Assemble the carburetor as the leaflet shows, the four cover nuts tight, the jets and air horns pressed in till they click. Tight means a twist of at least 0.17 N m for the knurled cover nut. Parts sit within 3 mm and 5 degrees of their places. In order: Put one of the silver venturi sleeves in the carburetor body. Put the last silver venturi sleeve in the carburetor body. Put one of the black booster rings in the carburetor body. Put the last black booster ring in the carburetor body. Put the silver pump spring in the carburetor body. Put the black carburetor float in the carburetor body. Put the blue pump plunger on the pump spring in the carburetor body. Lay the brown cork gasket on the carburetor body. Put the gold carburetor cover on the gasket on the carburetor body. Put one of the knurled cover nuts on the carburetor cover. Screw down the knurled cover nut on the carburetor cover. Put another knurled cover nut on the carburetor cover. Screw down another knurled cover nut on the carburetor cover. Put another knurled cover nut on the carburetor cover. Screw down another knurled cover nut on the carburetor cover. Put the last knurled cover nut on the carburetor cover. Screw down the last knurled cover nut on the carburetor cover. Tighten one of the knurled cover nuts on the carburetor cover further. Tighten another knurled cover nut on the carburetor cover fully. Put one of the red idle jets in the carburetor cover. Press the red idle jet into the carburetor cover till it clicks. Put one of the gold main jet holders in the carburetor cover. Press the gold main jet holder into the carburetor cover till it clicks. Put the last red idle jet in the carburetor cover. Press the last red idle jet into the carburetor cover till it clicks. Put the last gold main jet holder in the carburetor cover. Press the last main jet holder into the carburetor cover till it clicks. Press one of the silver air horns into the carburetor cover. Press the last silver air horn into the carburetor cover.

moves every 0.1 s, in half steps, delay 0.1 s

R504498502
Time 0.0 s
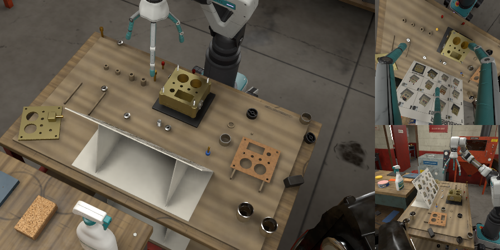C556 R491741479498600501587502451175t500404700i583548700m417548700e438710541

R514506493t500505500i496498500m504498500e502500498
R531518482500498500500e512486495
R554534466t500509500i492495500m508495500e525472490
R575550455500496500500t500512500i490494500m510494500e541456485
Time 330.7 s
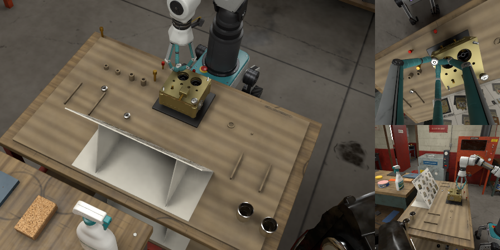C556 R512781496499600502515502401013t500475699i507504699m495505699e452719566

R504496500500526500500
R504496500500526500500
R504496500498526500500
R504496500498526500500
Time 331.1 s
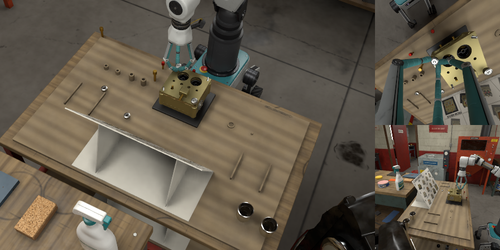C556 R511781496499600502502502400014t500474699i507504699m496505699e452719567

R506496502500526500500
hold
R508496499500512500500m535477477
hold
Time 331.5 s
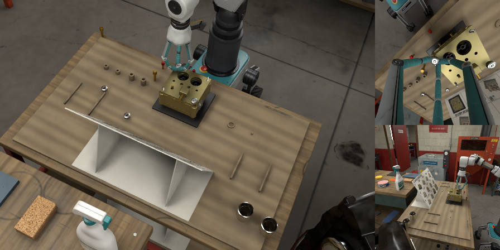C556 R510781496499600502492502400014t500475699i508504699m497505699e452718567

hold
hold
hold
R510496499500508500500
R510496499500514500500
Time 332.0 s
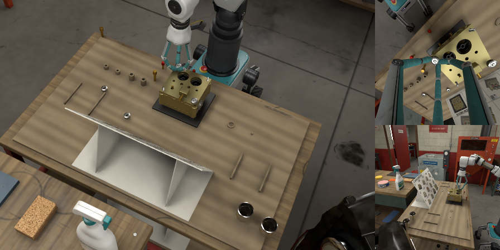C556 R510781496499600502490502400013t500475699i508504699m497504699e452718567

R510496499500518500500
R510496499500520500500
R510496497500522498500e502490504
R510496497500522498500e500492504
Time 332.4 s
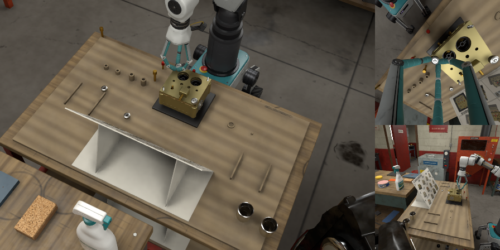C556 R510781496499600502481502402013t500475698i508504699m497504698e452717567

R512496497500522498500
R512496497500522500500m535478478
hold
hold
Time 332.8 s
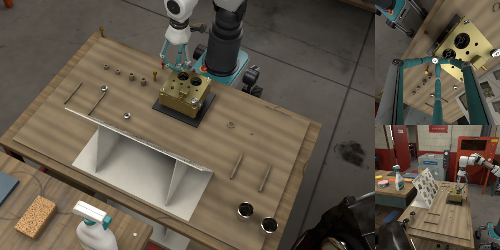C556 R509781496499600503471502404013t500475699i509503699m497504698e453716568

R514496497498506500500
hold
hold
hold
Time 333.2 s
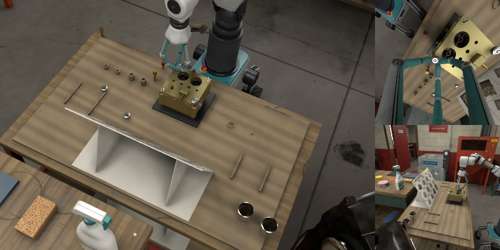C556 R509781496499600502469502405013t500475698i509504699m497503698e453715568

R512496495500506498500
R512496495500512498500
R510496497500516498500
R510496497500516498500
R510496497498516500500
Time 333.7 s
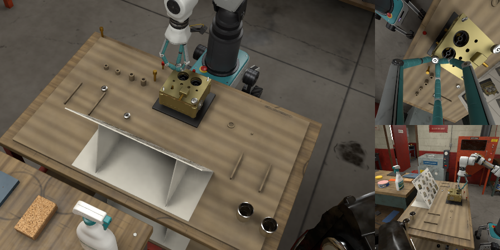C556 R509781496500600502465502406013t500475699i509503699m497503698e453715568

R510496497498516500500
hold
hold
R510498495500506498500
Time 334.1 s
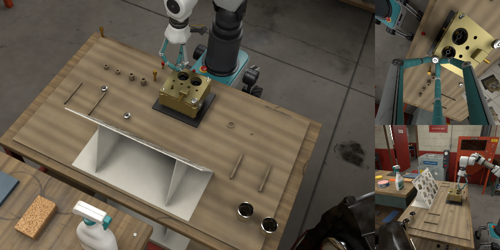C556 R509781497499600502459502409013t500475698i509504700m498503698e453715569

hold
hold
R512496495500488500500
R514496495500472500500
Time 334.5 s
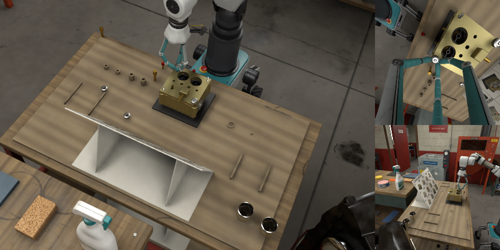C556 R509781497500600502458502409012t500475698i509504700m498503698e452715569

R516496495500458500500
R516498497498454500500
R516498497498466498500
hold
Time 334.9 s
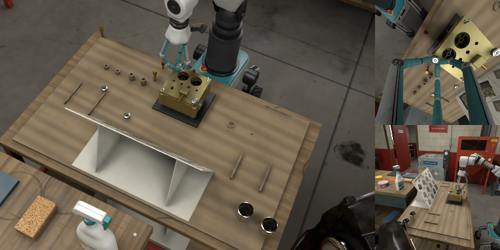C556 R510781496499600502478502403012t500475698i507505699m495502698e452717567

R514498497500498498500
R514498497500508500500
R514498497500514500500
R514498497500518500500e504494500
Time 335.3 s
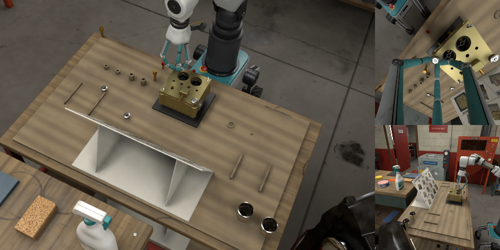C556 R510781496499600502480502402013t500475698i505505699m494502699e452717567

R514496497500518498500e502490504
R512496497500520498500e498496504
R512496497498520498500e498500502
R512496497498520498500e498500502
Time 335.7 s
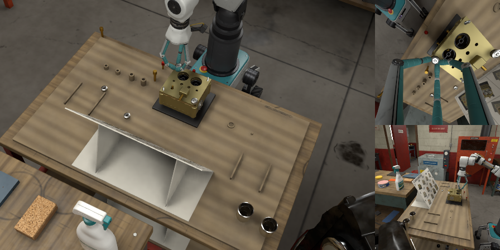C556 R509781497499600503471502404012t500475698i506505699m495502698e453716568

hold
hold
hold
R516496495500504500500
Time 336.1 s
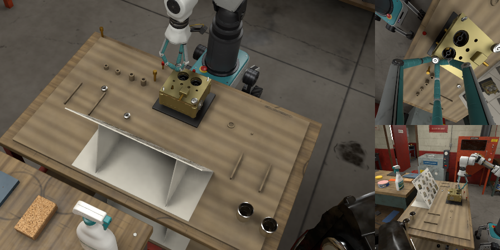C556 R509781497500600502465502406012t500475698i506505699m495502698e453715568

hold
hold
R506498500500500500500
hold
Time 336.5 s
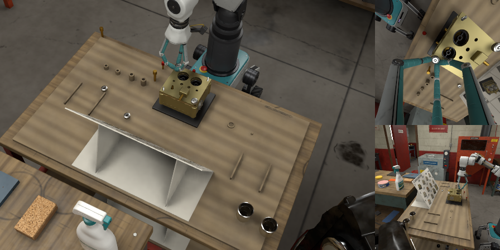C556 R509781497499600503464502407012t500476698i505505699m494501698e453715568

hold
hold
R504498500500500500500
hold
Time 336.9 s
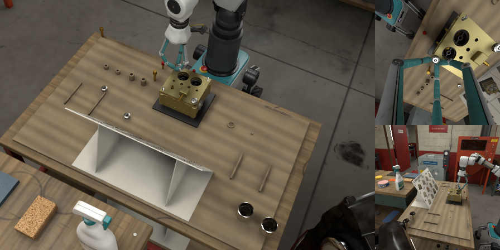C556 R509781497499600503465502407012t500476698i505505699m494501698e453715568

R504498500
hold
R502498500500500500500
hold
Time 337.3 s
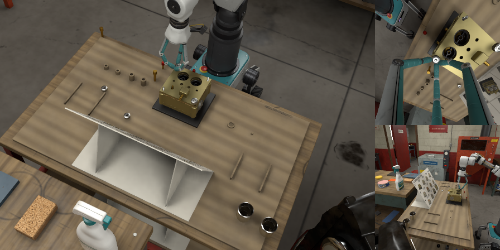C556 R509781497499600503465502406011t500477698i504505698m494499698e452715569

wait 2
R504498500
Rt500527491i469479481m534485481
Rt500515496i488490492m515496492
Rt500498501i513504500m490511500
Rt500491502i524510502m479518502
Ri527510503m479517503
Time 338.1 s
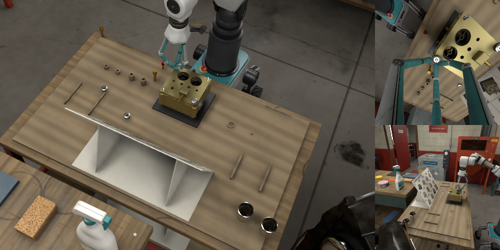C556 R508781497499600503465502406016t500476698i508508697m491503697e452715569

Ri515507501
Ri503502500
hold
R504498500498492498500
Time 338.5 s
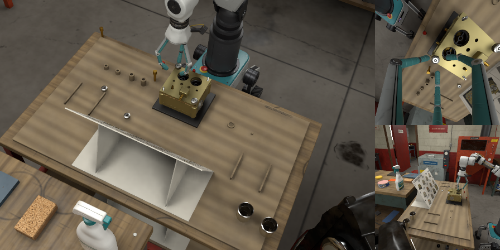C556 R509781497499600503465502406050t500469700i529516700m473516700e452715569

R514496497498472498500
R518496495500450498500t500499500m499501500
R518498495500434500500
R512500495500438500500
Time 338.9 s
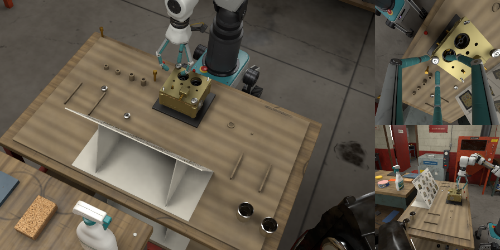C556 R510781496500600502481502402051t500468700i528516700m473516700e452717567

R506500498500458500500
R504498500500478500500
hold
hold
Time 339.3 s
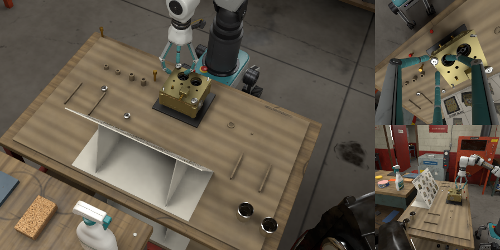C556 R511781496499600502503502400051t500468700i528516700m472516700e452719567

hold
hold
Rt500505500i495497500m504497500
hold
Rt500505500i495497500m504497500
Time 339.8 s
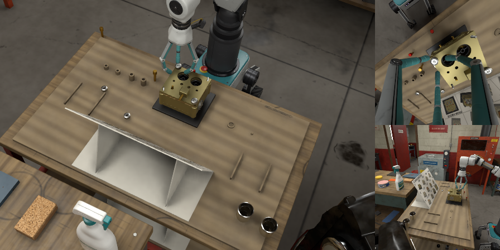C556 R511781496499600502504502400043t500472700i524514700m475514700e452719567

Rt500505500i495497500m505497500
Rt500501500i495497500
Rt500499500i495497500m505498500
Ri495497500m505498500
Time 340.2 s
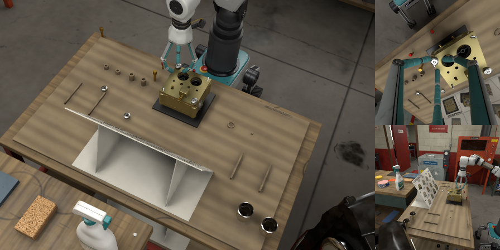C556 R511781496499600502504502400034t500472700i518510700m481511700e452719567

Ri495497500m504497500
Rt500501500i495497500m504497500
Ri495497500m504497500
Ri495497500m505498500
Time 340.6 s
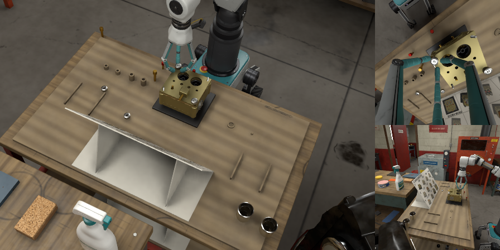C556 R511781496499600502504502400025t500472700i511507700m486508700e452719567

Ri495497500m505498500
Ri495497500m504497500
Ri495497500m504497500
Ri499500499m504497500
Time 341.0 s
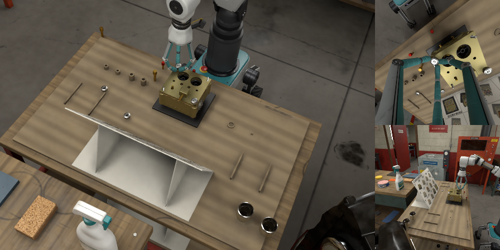C556 R511781496499600502504502400017t500472700i507504700m492504700e452719567

Rm505498500
Rm505497500
Rt500510497i489493495m510494495
Rt500516495i481488492m517490491
Rt500517495i481488492m518489490
R502498500
hold
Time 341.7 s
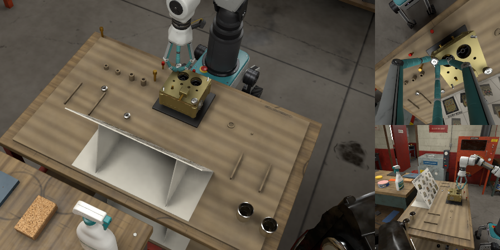C556 R511781496499600502504502400014t500473699i506504699m494504700e452719567

hold
hold
Rt500518495i480488490m520488490
Rt500521494i476485488m524486487
Rt500524493i472483486m528484485
Rt500527491i469481483m531482482
Rt500530489i466479479m535480479
Rt500533488i462478477m538478476
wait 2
R502496500500504500500
R504496502500510500500
R504496502500514500500e500492504
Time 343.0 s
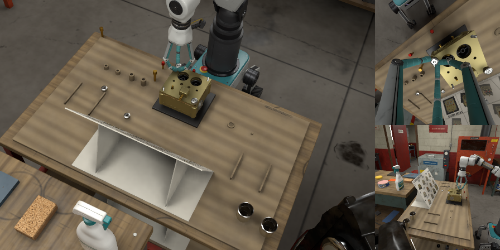C556 R511781496499600502502502400014t500474699i505504699m494503700e452719567

R506498502500516500500
R506498502500518500500t500529490i466479480m535480479
R508498501500518500500t500532489i462477477m538478477
R508498501500518500500
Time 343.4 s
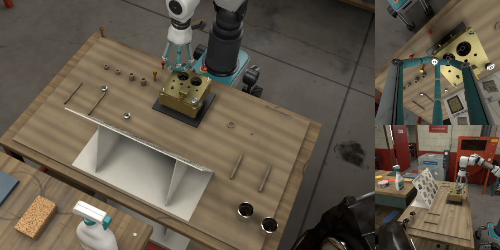C556 R511781496499600502493502400014t500474699i506504699m494504700e452718567

R510498501500518500500
hold
hold
hold
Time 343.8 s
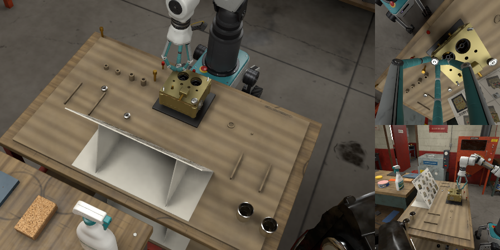C556 R511781496499600502486502401014t500474698i506505699m494504700e452717567

hold
R512498501500508500500
R510498499500516500500
R510498499500522500500
R510498499500524498500
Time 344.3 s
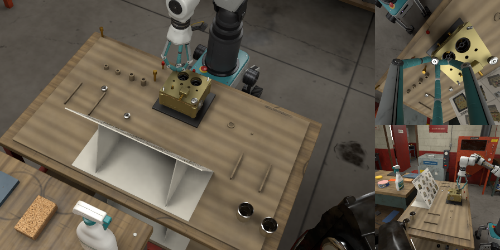C556 R510781496499600502481502402013t500474698i506505699m494504700e453717567

R510498499500524498500
R510498497500524498500
R512498497
hold
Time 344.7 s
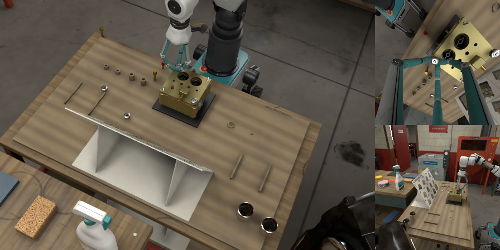C556 R510781496500600502469502405013t500474698i506504699m495504699e452716568

hold
hold
hold
R504498500500500500500
hold
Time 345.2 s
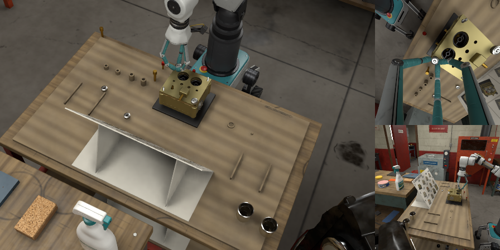C556 R510781496500600502467502405013t500474698i507503699m495503699e453716568

hold
R506498500
R504498500500500500500
hold
